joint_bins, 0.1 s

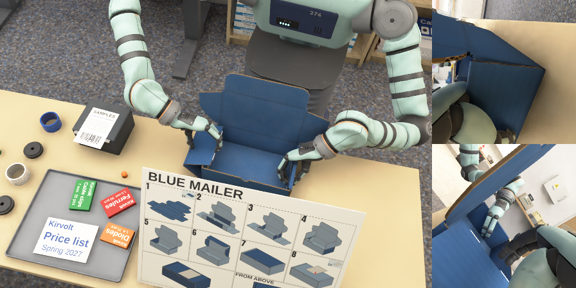R joints 118 69 -112 90 -10 51 59, 588 -123 864, 14 41 -90, -7 91 40, 62, tips 11 -7 104, 17 68 106, 4 68 105. L joints 52 39 -20 114 81 -88 -17, 573 102 797, 52 3 -85, -9 100 -2, 4, tips 9 -34 103, 17 -50 103, 4 -52 103. Torso joints 105. Base. Camera 1100 71 1717, -51 -17 -84, -34 94 2

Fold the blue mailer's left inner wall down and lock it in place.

129 128 127 132 127 120 130 109 129 130 127 128 128 128 128 128 128 128 128 128 128 128 128 128 0 128 128 128 128 128 128 128 128 128 128 128 128 128
